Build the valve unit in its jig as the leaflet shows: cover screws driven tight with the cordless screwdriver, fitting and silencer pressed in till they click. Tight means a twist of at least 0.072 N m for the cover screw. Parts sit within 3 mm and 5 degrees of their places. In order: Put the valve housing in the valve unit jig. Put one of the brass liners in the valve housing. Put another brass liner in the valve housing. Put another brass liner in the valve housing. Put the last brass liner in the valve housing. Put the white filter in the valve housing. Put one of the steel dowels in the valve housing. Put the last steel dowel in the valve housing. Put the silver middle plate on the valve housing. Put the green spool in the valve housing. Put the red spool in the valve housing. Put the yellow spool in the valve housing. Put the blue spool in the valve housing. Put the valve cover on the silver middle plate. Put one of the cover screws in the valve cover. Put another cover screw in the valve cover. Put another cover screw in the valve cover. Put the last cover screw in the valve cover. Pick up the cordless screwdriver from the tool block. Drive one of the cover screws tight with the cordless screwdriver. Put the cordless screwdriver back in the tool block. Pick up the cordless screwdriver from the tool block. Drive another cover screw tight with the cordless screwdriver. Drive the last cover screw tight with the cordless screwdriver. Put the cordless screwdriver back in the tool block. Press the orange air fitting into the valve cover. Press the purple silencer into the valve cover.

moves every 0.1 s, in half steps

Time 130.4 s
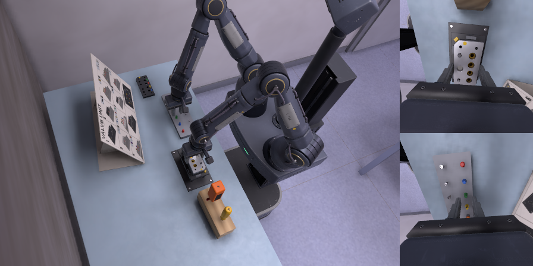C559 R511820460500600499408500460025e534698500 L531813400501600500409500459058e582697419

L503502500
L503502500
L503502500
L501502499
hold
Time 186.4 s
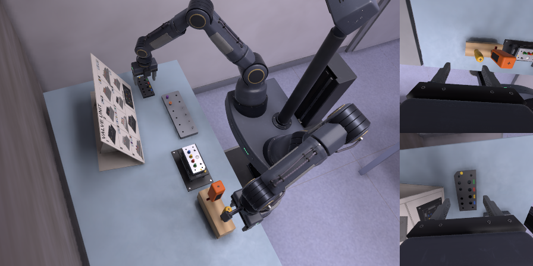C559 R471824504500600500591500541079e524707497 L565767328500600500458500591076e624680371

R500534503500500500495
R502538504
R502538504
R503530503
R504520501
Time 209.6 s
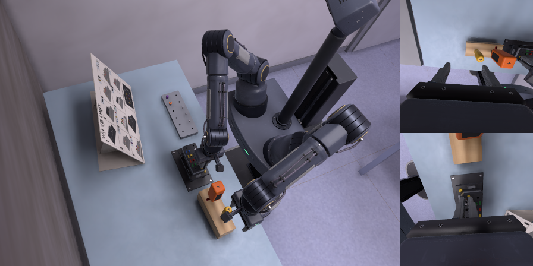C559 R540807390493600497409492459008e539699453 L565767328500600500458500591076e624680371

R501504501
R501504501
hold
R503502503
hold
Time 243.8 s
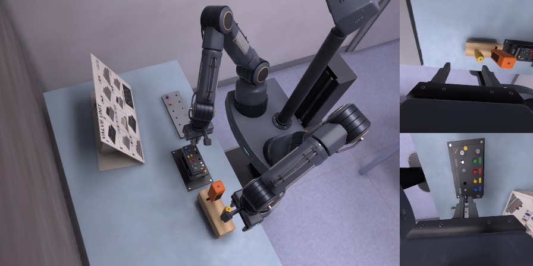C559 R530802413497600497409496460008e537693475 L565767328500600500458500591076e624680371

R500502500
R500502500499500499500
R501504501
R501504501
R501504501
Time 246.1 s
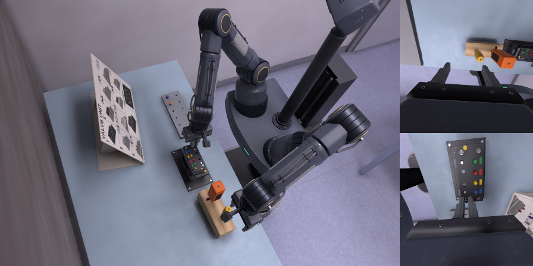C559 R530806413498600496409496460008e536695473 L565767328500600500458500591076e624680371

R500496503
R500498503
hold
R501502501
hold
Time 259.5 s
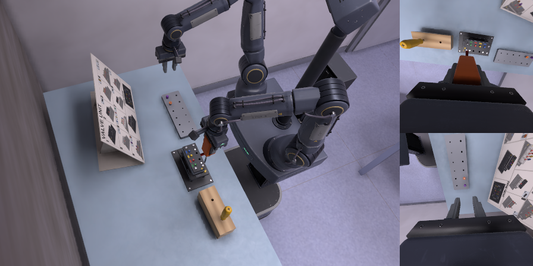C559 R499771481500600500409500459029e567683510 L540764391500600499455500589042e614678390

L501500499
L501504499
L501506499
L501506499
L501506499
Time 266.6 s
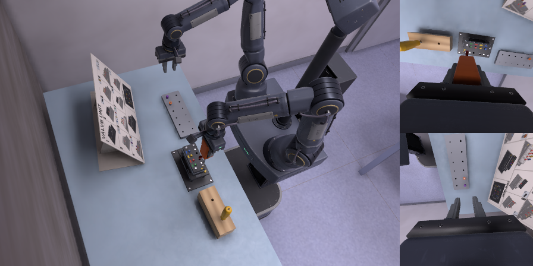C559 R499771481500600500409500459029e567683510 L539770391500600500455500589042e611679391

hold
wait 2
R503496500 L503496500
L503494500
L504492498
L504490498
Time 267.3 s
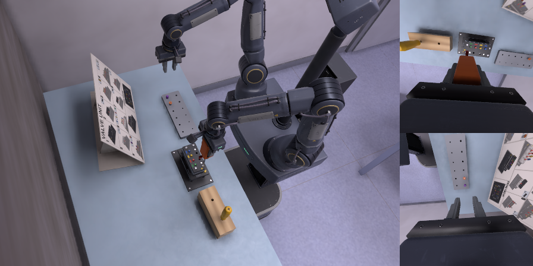C559 R499770481500600500409500459029e567683510 L540769390500600499455500589042e611679391

L503490500
hold
hold
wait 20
L501498499
hold
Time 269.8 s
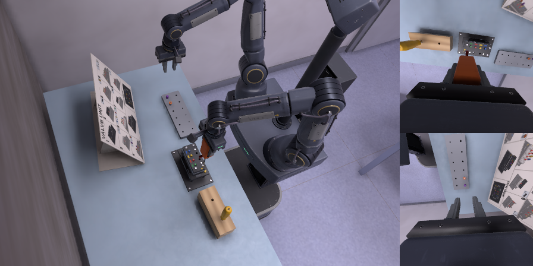C559 R500770481500600500409500459029e567683510 L540768390500600499455500589042e611679391

hold
hold
L504496498
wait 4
L504498501499500501500
hold
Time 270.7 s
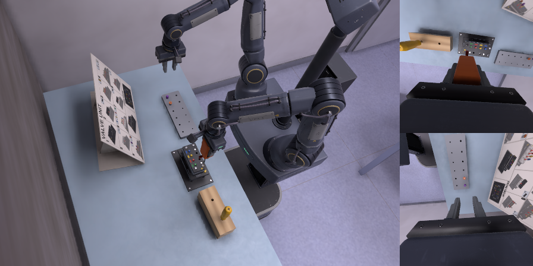C559 R499770481500600500409500459029e567683510 L540768390499600499455501589042e612679391

L507496498500500503500
hold
hold
hold
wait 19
L501498501
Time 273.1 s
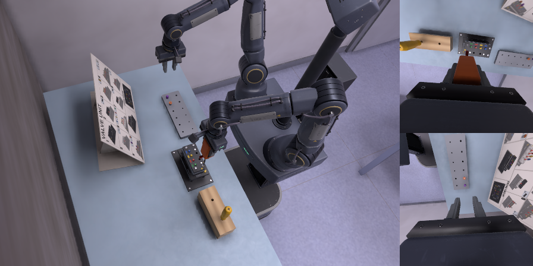C559 R500770481500600500409500459029e567683510 L540768390498600499455500589042e613678390

hold
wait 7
L503498500
L503500500
hold
L504500498
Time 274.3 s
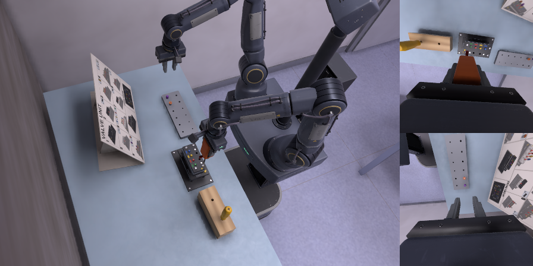C559 R499770481500600500409500459029e567683510 L540769390498600499455500589042e612678391

L504500498
L504500498
L503500500
L503502500
hold
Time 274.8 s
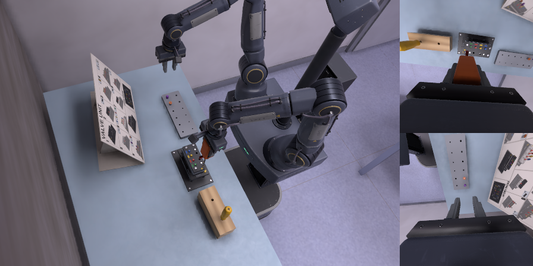C559 R500770481500600500409500459029e567683510 L540770391498600499455500589042e612679391

L503498497
hold
R503496497 L503498500
hold
R503496500
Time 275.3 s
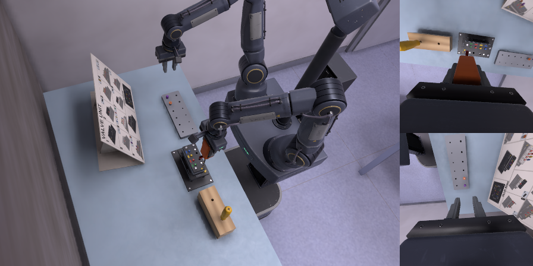C559 R500770481500600500409500459029e567683510 L540770391498600499455500589042e612679391

hold
hold
L503496500
L503500500
L503502500
L503504500
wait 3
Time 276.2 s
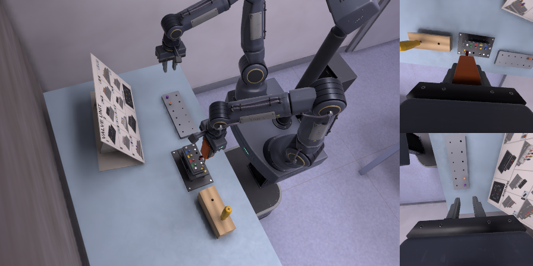C559 R500770481500600500409500459029e567683510 L540770391498600499455500589042e612679391

hold
hold
hold
hold
L503504500
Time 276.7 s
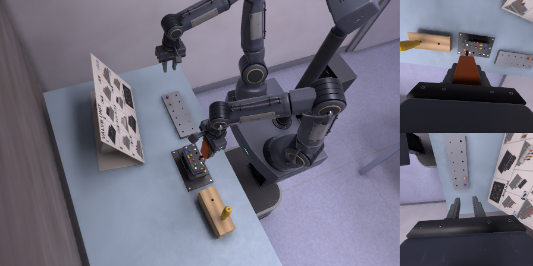C559 R500770481500600500409500459029e567683510 L540770391498600499455500589042e612679391

hold
hold
hold
hold
hold
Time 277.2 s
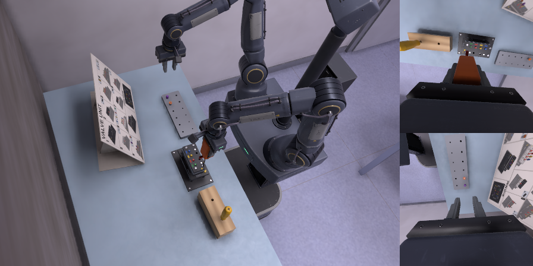C559 R500770481500600500409500459029e567683510 L540770391499600499455500589042e612679391

L504504498
hold
hold
L503504500
hold
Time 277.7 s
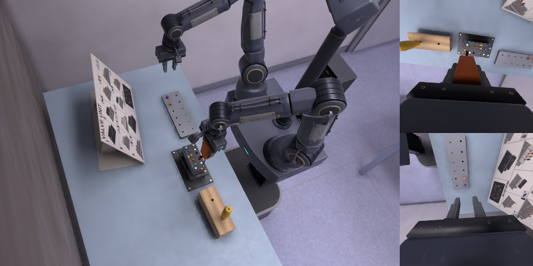C559 R500770481500600500409500459029e567683510 L540770391498600499455500589042e612679391

hold
hold
R503496500 L503496500
hold
hold
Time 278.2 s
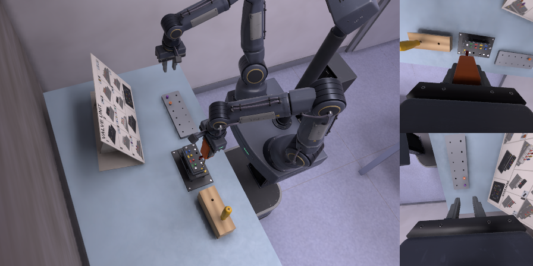C559 R499770481500600500409500459029e567683510 L540770391499600499455500589042e612679391

hold
hold
L503498500
L503502500
L503506500
L503508500
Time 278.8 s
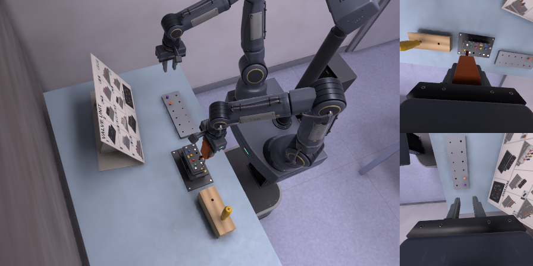C559 R500770481500600500409500459029e567683510 L540770391498600499455500589042e612679391

R501500499
hold
hold
L504506498
hold
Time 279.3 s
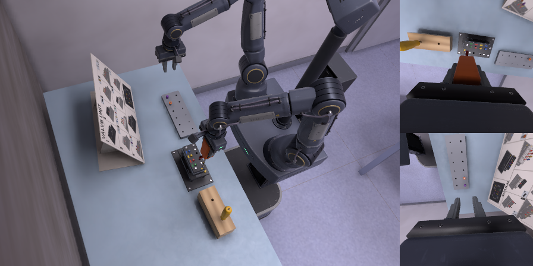C559 R499770481500600500409500459029e567683510 L540770391498600499455500589042e612679391

hold
hold
L503506500
hold
hold
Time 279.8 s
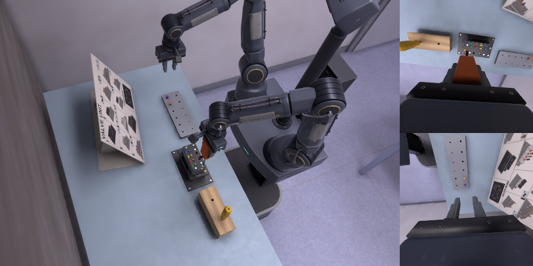C559 R499770481500600500409500459029e567683510 L540770391498600499455500589042e612679391

hold
L504506498
hold
hold
L503506500
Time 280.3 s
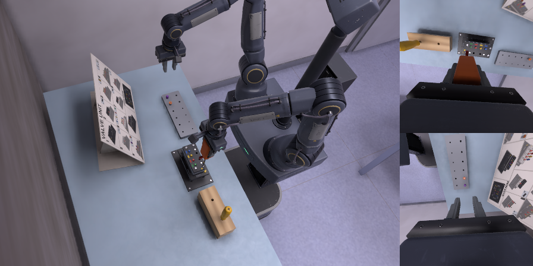C559 R499770481500600500409500459029e567683510 L540770391498600499455500589042e612679391

hold
hold
L504508498
hold
L504506498
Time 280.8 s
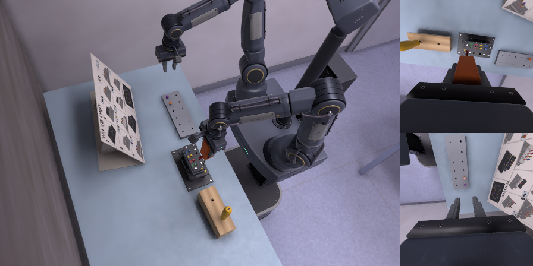C559 R499770481500600500409500459029e567683510 L540770391498600499455500589042e612679391

hold
hold
hold
L503506500
hold
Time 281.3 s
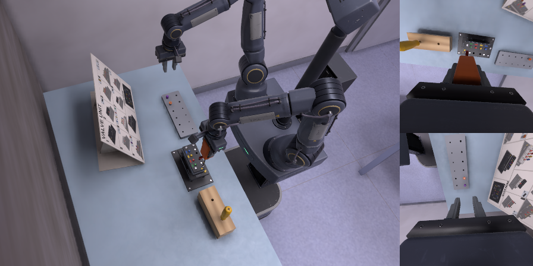C559 R499770481500600500409500459029e567683510 L540771391498600499455500589042e612679391

L504508498
hold
L504506498
hold
hold
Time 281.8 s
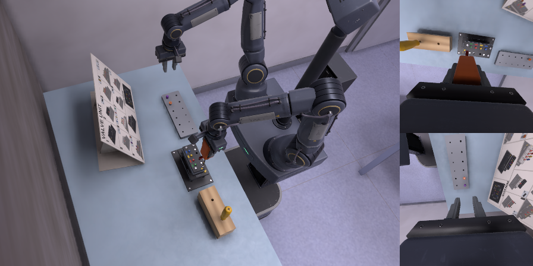C559 R499770481500600500409500459029e567683510 L540771391498600499454500589042e612679391

hold
hold
hold
hold
hold
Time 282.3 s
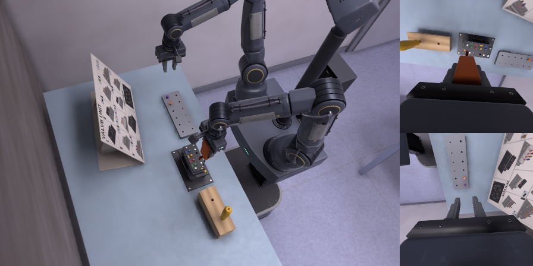C559 R499770481500600500409500459029e567683510 L540770391498600499454500589042e612679391

hold
hold
hold
L506506500
hold
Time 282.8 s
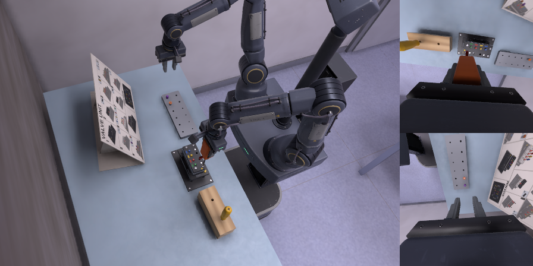C559 R499770481500600500409500459029e567683510 L540770391498600499454500589042e612679391

hold
hold
hold
hold
L504506498
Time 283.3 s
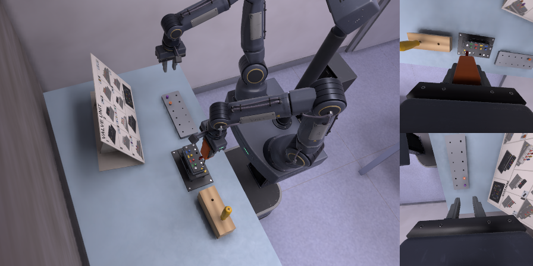C559 R499770481500600500409500459029e567683510 L540771391498600499455500589042e612679391

hold
L506504500
L506506500
hold
L506506500
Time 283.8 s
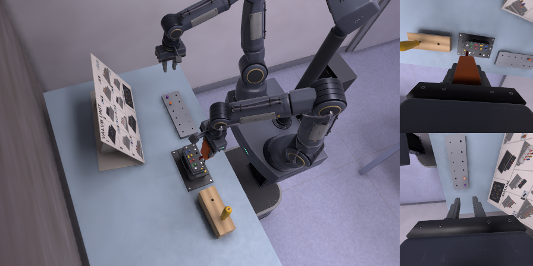C559 R499770481500600500409500459029e567683510 L540771391498600499455500589042e612679391

hold
hold
hold
L504506501
hold
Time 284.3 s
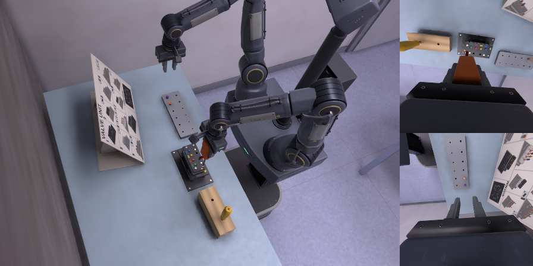C559 R499770481500600500409500459029e567683510 L540771391498600499454500589042e612679391

hold
L506506500
hold
L506506500
hold
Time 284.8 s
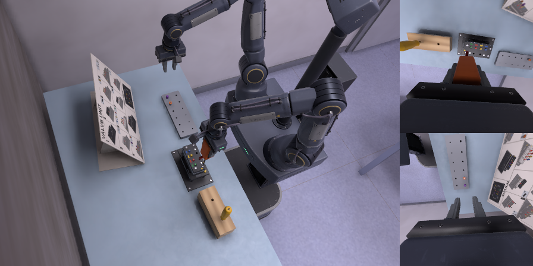C559 R499770481500600500409500459029e567683510 L540771391498600499454500589042e612679391

hold
L506506500
hold
hold
hold
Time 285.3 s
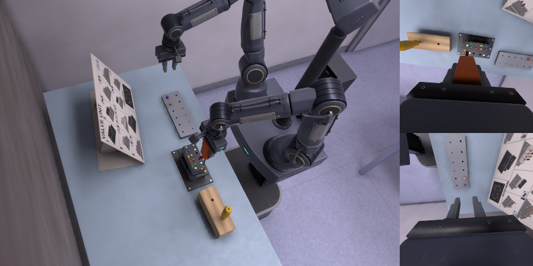C559 R499770481500600500409500459029e567683510 L540771391498600499454500589041e612679391

L506508500
L506506500
hold
hold
L506504500
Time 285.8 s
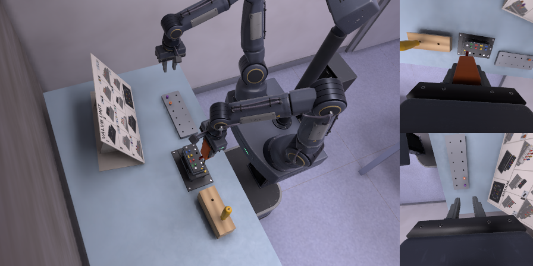C559 R499770481500600500409500459029e567683510 L540771391497600499454500589042e612679391

hold
hold
hold
hold
hold
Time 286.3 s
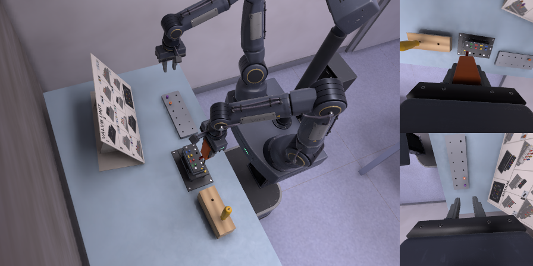C559 R499770481500600500409500459029e567683510 L540771391497600499454500589042e612678390

hold
L506504500
hold
hold
hold
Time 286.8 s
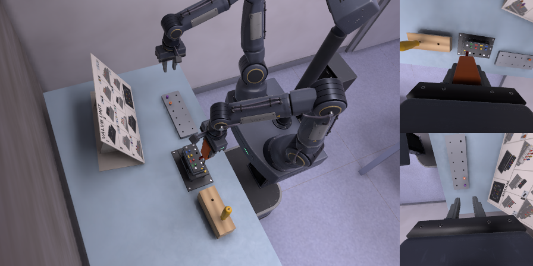C559 R499770481500600500409500459029e567683510 L541771391497600499455500589042e612678390

hold
hold
hold
hold
hold
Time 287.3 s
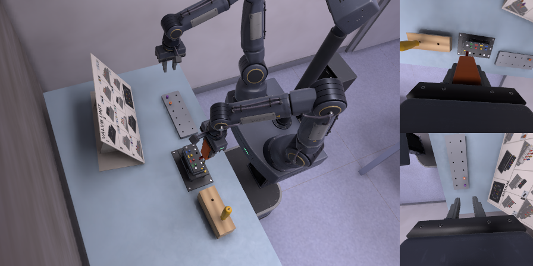C559 R499770481500600500409500459029e567683510 L540771391497600499454500589042e612679390

hold
hold
hold
hold
L504504501500500497500
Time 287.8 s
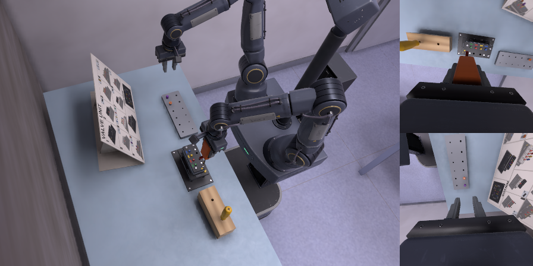C559 R499770481500600500409500459029e567683510 L540771391497600499454500589042e612679390

hold
hold
hold
hold
L506504500
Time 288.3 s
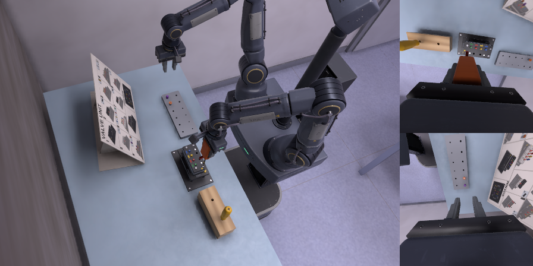C559 R499770481500600500409500459029e567683510 L540771391498600499454500589042e612679391

hold
hold
hold
hold
hold
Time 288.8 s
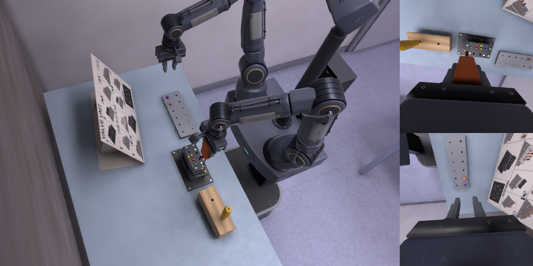C559 R499770481500600500409500459029e567683510 L540771391498600499454500589042e612679391

L506504500
hold
hold
L506504500
hold
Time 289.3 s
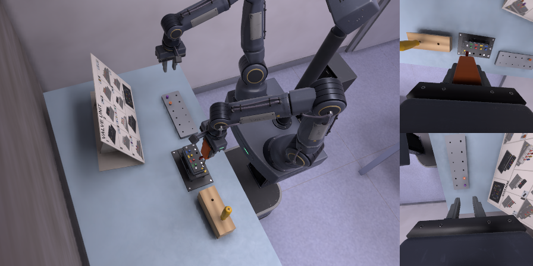C559 R499770481500600500409500459029e567683510 L540771391498600499454500589042e612679391

hold
hold
hold
hold
L506504500
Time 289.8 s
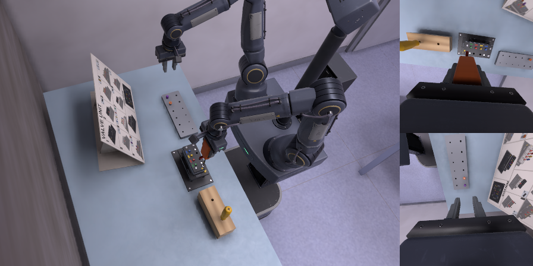C559 R499770481500600500409500459029e567683510 L540771391498600499454500589042e612679391

hold
hold
L506506500
hold
hold
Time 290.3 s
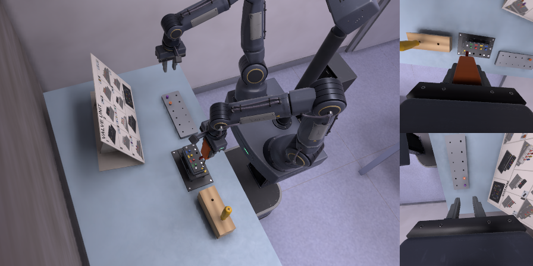C559 R499770481500600500409500459029e567683510 L540771391498600499454500589042e612679391

hold
hold
L506504500
hold
hold
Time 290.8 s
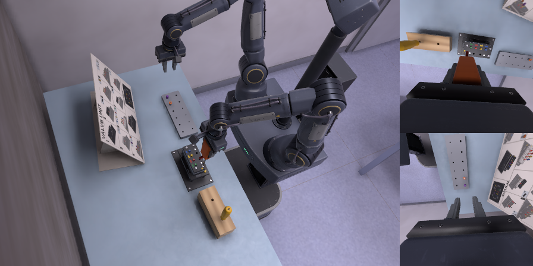C559 R499770481500600500409500459029e567683510 L540771391498600499454500589042e612679391

hold
hold
hold
L506504500
hold
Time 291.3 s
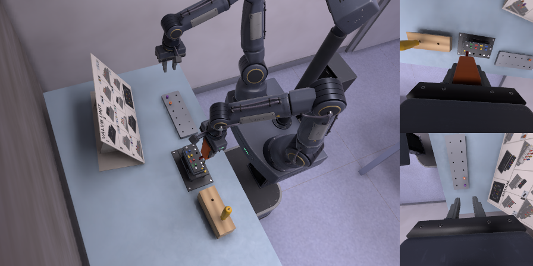C559 R499770481500600500409500459029e567683510 L540771391498600499454500589042e612679391

hold
hold
hold
hold
hold
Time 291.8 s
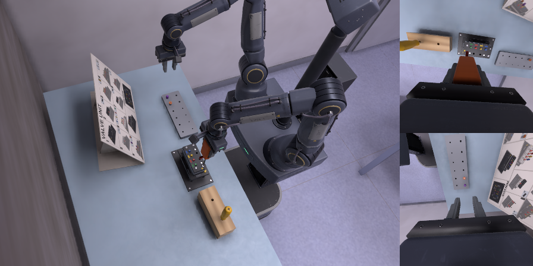C559 R499770481500600500409500459029e567683510 L540771391498600499454500589042e612679391

L506504500
hold
hold
hold
hold
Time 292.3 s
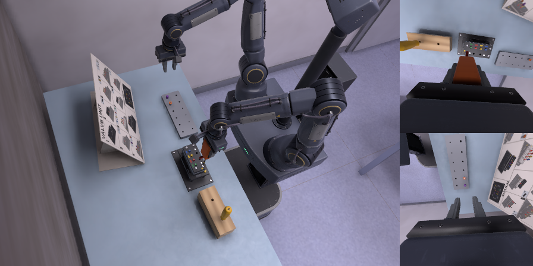C559 R499770481500600500409500459029e567683510 L540771391497600499454500589042e612679391

hold
L506504500
hold
hold
hold
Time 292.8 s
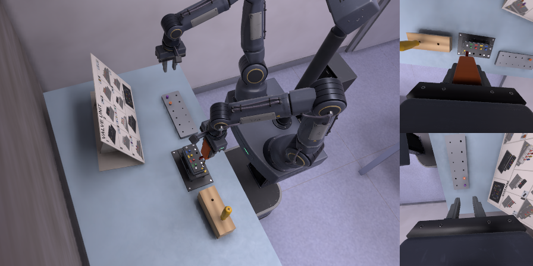C559 R499770481500600500409500459029e567683510 L540771391497600499454500589042e612679391

hold
hold
hold
L506504500
hold
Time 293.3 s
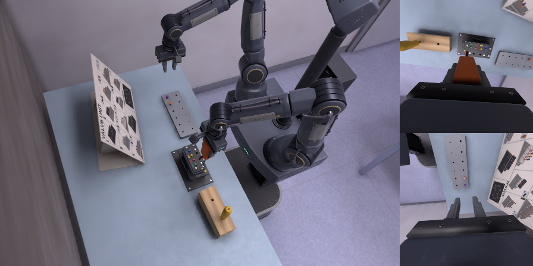C559 R499770481500600500409500459029e567683510 L540771391497600499454500589042e612679391

hold
hold
hold
R503496500 L503496500500500500500
hold
